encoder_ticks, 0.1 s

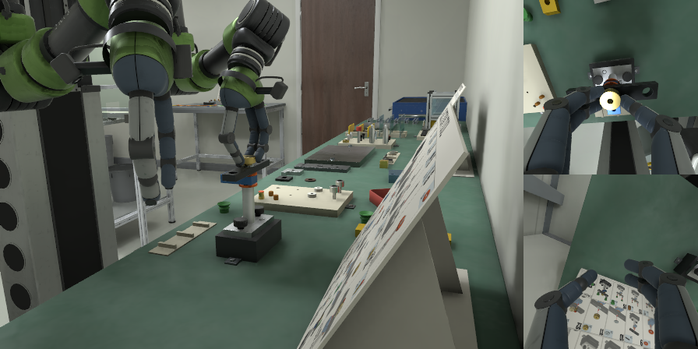R joints 11 -5 121 -29 -87 -137, 443 -349 212, 0 0 -100, -50 87 0, 38, tips 0 -28 145, 12 27 147, -12 27 147. L joints -29 -1 110 36 -96 114, 392 -18 175, 2 5 -100, -23 -97 -5, 21, tips 0 20 145, 12 -17 146, -12 -18 146. Torso joints 816. Base. Camera 711 -693 313, -39 89 -23, 92 39 -3
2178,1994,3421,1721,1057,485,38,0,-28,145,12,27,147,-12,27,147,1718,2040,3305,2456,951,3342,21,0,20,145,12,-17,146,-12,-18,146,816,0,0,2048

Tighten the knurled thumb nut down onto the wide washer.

2178,1993,3422,1721,1057,485,38,0,-28,146,12,27,146,-12,27,147,1725,2079,3261,2506,808,3154,7,0,19,144,12,-17,145,-12,-17,145,816,0,0,2048
